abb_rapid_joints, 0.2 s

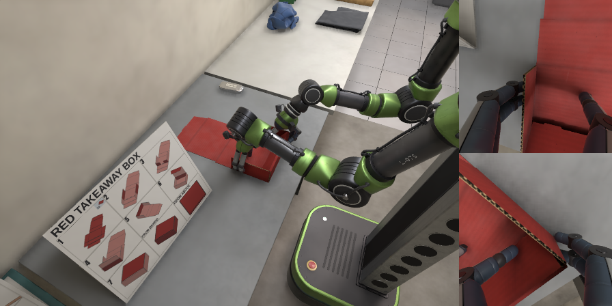R joints -19 -8 107 21 -63 149, 446 -54 24, 3 2 -100, -68 -73 -4, 52, tips 0 -34 134, 12 37 144, -12 32 135. L joints -9 12 88 27 -94 102, 537 125 30, 2 22 -98, -1 -98 -22, 75, tips 0 78 142, 12 -14 144, -12 -14 144. Torso joints 636. Base. Camera 305 713 847, 28 -58 -76, -90 -43 0
T_ROB_R: MoveAbsJ [-19.1,-7.6,107.4,20.6,-62.8,148.5], vmax, fine, tool0;
T_ROB_R: g_MoveTo 51.8;
T_ROB_R: Set_thumb [0.0,-34.2,134.0];
T_ROB_R: Set_index [11.5,37.5,144.2];
T_ROB_R: Set_middle [-11.5,32.1,135.0];
T_ROB_L: MoveAbsJ [-9.4,12.4,87.6,27.1,-94.1,101.8], vmax, fine, tool0;
T_ROB_L: g_MoveTo 75.1;
T_ROB_L: Set_thumb [0.0,78.2,142.0];
T_ROB_L: Set_index [11.5,-14.1,143.9];
T_ROB_L: Set_middle [-11.5,-13.9,143.7];
Set_torso [636.3];
Set_base [0.0,0.0,0.0];

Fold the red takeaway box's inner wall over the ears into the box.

T_ROB_R: MoveAbsJ [-18.0,-7.4,106.8,22.8,-64.3,144.8], vmax, fine, tool0;
T_ROB_R: g_MoveTo 49.9;
T_ROB_R: Set_thumb [0.0,-32.2,133.4];
T_ROB_R: Set_index [11.5,37.5,143.2];
T_ROB_R: Set_middle [-11.5,31.9,134.9];
T_ROB_L: MoveAbsJ [-11.7,12.6,85.2,22.6,-92.9,103.0], vmax, fine, tool0;
T_ROB_L: g_MoveTo 60.3;
T_ROB_L: Set_thumb [0.0,73.0,144.1];
T_ROB_L: Set_index [11.5,-5.2,140.5];
T_ROB_L: Set_middle [-11.5,-5.9,140.5];
Set_torso [635.2];
Set_base [0.0,0.1,0.0];
